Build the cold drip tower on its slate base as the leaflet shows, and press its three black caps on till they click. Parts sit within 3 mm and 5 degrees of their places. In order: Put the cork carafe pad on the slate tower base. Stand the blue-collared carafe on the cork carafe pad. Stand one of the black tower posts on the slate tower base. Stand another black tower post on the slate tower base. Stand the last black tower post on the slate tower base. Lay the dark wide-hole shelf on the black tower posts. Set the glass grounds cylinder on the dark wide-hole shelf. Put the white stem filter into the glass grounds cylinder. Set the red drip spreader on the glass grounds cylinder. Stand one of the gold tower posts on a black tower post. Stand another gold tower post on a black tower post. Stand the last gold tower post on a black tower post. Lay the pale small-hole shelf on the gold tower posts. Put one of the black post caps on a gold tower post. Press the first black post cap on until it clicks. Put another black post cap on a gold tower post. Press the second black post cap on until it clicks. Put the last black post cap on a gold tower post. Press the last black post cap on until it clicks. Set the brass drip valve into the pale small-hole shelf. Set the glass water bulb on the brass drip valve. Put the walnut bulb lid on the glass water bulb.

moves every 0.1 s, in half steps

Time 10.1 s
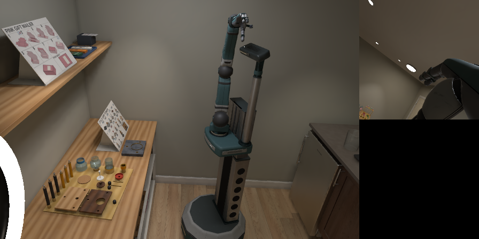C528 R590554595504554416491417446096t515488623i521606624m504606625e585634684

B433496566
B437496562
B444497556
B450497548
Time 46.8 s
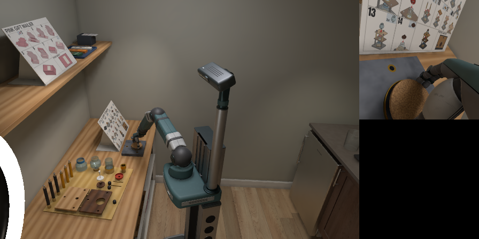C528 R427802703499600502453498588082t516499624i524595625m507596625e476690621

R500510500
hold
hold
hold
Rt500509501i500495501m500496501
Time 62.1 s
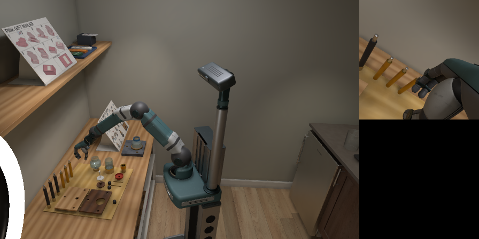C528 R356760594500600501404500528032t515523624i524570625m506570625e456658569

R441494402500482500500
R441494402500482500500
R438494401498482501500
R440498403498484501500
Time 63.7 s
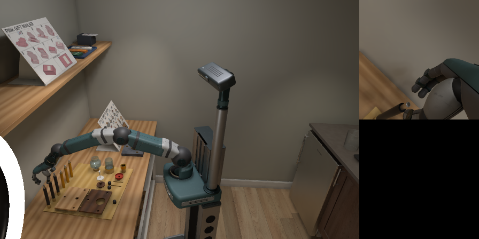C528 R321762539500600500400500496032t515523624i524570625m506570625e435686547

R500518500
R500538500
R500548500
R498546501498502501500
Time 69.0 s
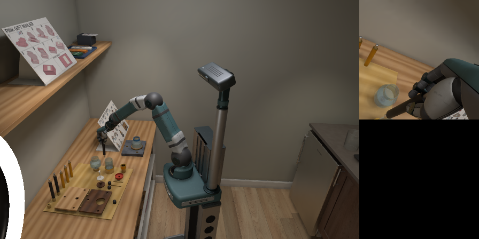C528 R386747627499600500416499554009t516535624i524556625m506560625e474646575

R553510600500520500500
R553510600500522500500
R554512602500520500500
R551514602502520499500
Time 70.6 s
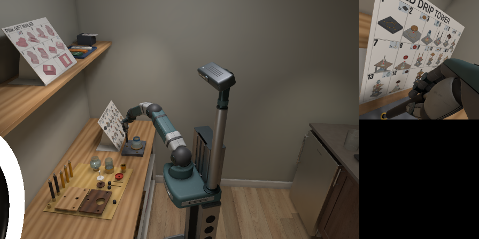C528 R407771703500600500445500584009t515535624i524556625m507560625e471682614

hold
R500500500
hold
hold
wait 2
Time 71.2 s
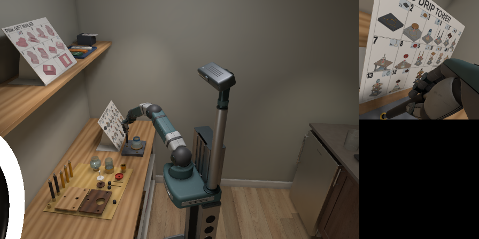C528 R407772703499600500445499583009t515535624i524556625m507560625e471682615

R499502498503498500500
R496504498504496499500
R496506498504496499500
R499508498
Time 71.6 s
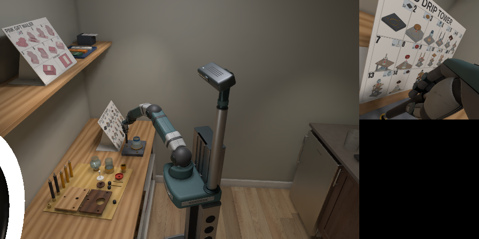C528 R407774703500600503443497582009t515535624i524556625m507560625e471682614

R500510500
R500512500
R500512500
R500510500
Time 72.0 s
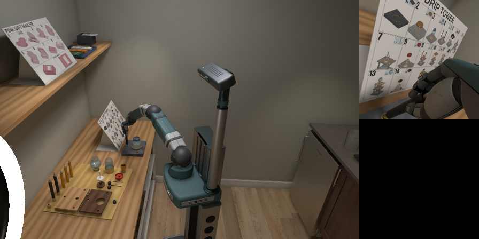C528 R407776703499600503443497582009t515535624i524556625m507560625e470684615

R500510500
R500510500
R500510500
R500508500
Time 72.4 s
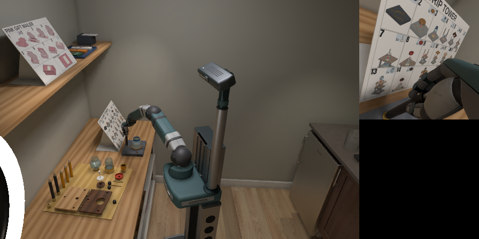C528 R407778703500600503443497582009t515535624i524556625m507560625e470685615

R500510500
R500510500
R500510500
R500510500
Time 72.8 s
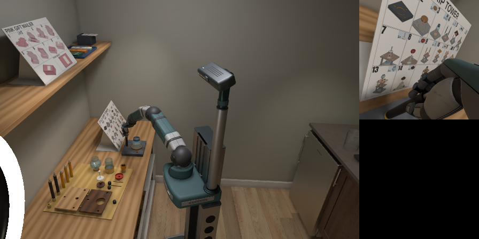C528 R407780703500600503443497582009t515535624i524556625m507560625e470686616

R502510499
R502506499
R499502498
R499500498
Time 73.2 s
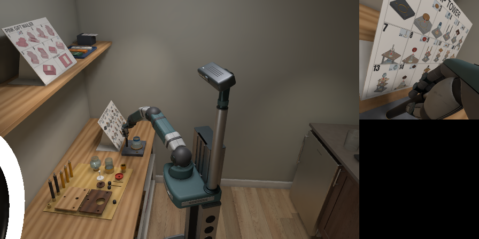C528 R406782703499600503443497582009t515535624i524556625m507560625e470687616

R500500500
hold
Rt500508498i499496499m500495498
Rt500501500i500500501m500499500
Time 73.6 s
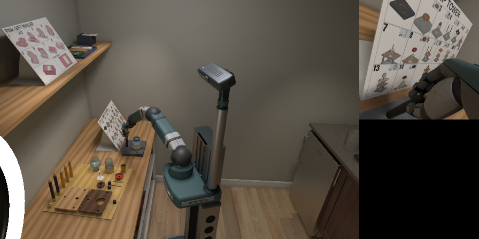C528 R407782703499600503443497582009t515534624i524556625m507560625e470687616

Rt500498500i500502500m500502500
Rt500496500i500504500m500504500
Rt500491500i501513499m500509500
Rt500491500i500512500m500509500
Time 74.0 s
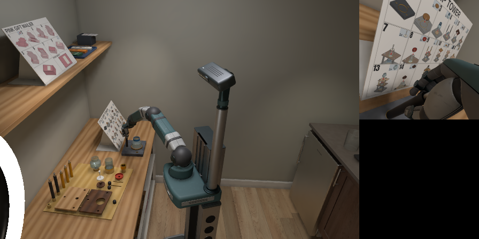C528 R407782703499600503443497582024t515527624i525565625m507568625e470687616

Rt500495500i500508500m500504500
Ri499502500
hold
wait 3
R500478500
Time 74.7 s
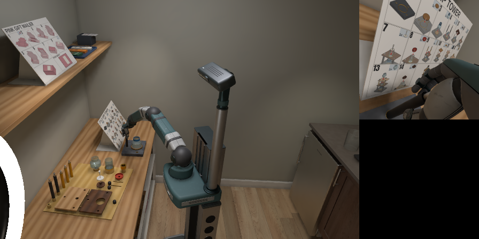C528 R407782703499600503443497582031t515524624i524569625m507570625e470687616

R500454500
R500438500
R499434496499498498500
R490438480499496498500
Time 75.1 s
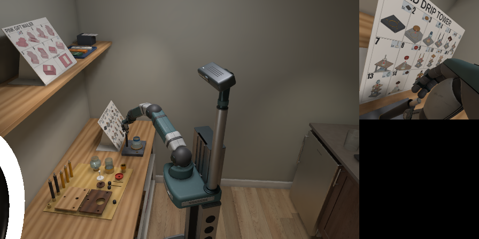C528 R406770703500600503443498582031t515524624i524569625m507570625e471681614

R478444461500494500500t500499500i500501500m500501500
R464456435500490500500
R452468413500486500500
R446474405500484500500
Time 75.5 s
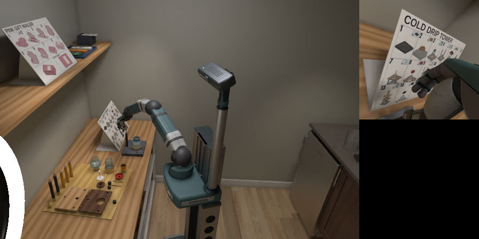C528 R400761691499600503437497578032t515523624i524570625m507570625e470671606

R446476401499484498500
R444476399497484500500
R443478400497484500500
R443482400499482498500
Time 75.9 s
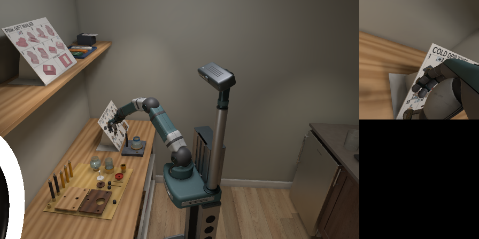C528 R388756670499600502428498569032t515523624i524570625m507571625e467663596

R444486399500482500500
R444488399500482500500
R443492398497482500500
R442496399497482500500
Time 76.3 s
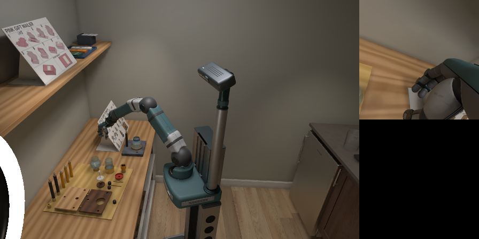C528 R377753649499600502419498559032t515523624i524570625m507571625e464659587

R442498399500482500500
R443500398500482500500
R445502396500482500500
R443504398500482500500
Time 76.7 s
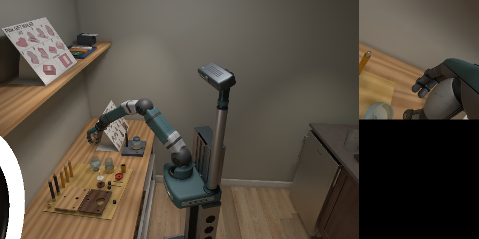C528 R365753628499600502412499547032t515523624i524570625m507571625e460658580

R442504396499482498500
R442504396499482498500
R443504398500482500500
R446504398498482501500
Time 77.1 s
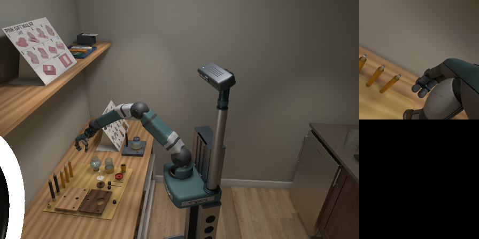C528 R353754607500600501406499535032t515523624i524570625m507571625e454661573

R445506396498482501500
R443506398500482500500
R443506398500482500500
R445508396500484500500
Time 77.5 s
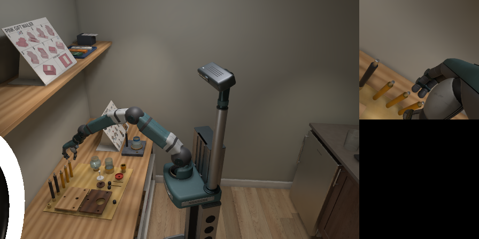C528 R341755586500600501402500522032t515523624i524570625m507571625e448665565

R446510398498484501500
R446508398498484501500
R446508398500484500500
R448508404500484500500
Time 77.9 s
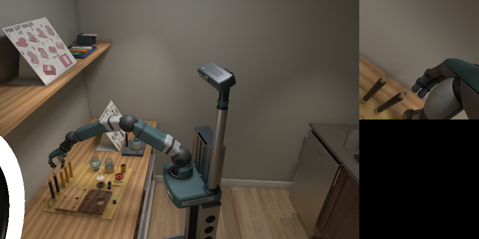C528 R330757565500600500401500510032t515523624i524570625m507571625e441674557

R454512415500488500500
R470520443498492501500
R484526469
R496518488
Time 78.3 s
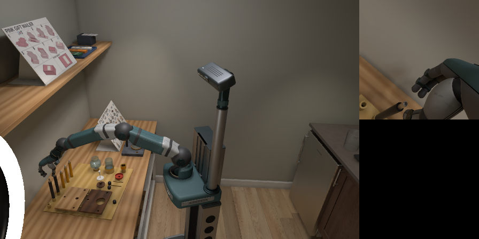C528 R323761553500600500400500504032t515523624i524570625m507571625e436683553

hold
hold
R500500500
R500504500
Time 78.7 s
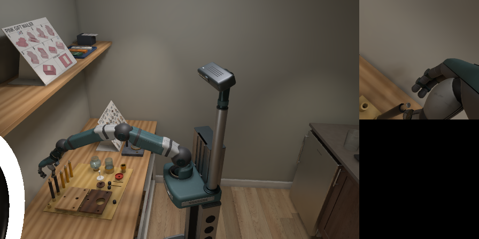C528 R322762552500600500400500504032t515523624i524570625m507571625e436683552

R500518500
R500536503
R500546503502498499500
R500546503
